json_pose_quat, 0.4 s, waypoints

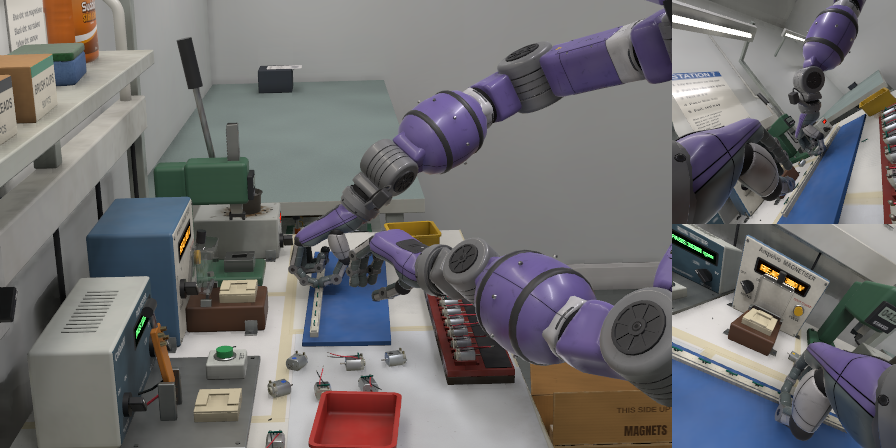R 615 -266 17, 4 12 -99, 100 -8 3, 0, tips 17 40 106, 19 52 108, 6 44 68, -10 41 61. L 522 -97 84, 48 -48 -73, -47 57 -68, 10, tips 15 -34 124, 21 -59 126, 4 -59 125, -12 -60 122. Base. Camera 492 1248 570, 6 -96 -28, -100 -5 -3
{"right": {"position": [0.615, -0.266, 0.017], "rotation": [0.031, -0.733, -0.677, -0.058], "gripper": 0.000, "thumb": [0.017, 0.040, 0.106], "index": [0.019, 0.052, 0.108], "middle": [0.006, 0.044, 0.068], "ring": [-0.010, 0.041, 0.061]}, "left": {"position": [0.522, -0.097, 0.084], "rotation": [0.152, -0.325, 0.872, -0.332], "gripper": 0.010, "thumb": [0.015, -0.034, 0.124], "index": [0.021, -0.059, 0.126], "middle": [0.004, -0.059, 0.125], "ring": [-0.012, -0.060, 0.122]}, "base": [0.000, 0.000, 0.000]}

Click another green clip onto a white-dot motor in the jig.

{"right": {"position": [0.607, -0.260, 0.046], "thumb": [0.018, 0.042, 0.105], "index": [0.019, 0.050, 0.106]}, "left": {"rotation": [0.152, -0.326, 0.872, -0.331]}}
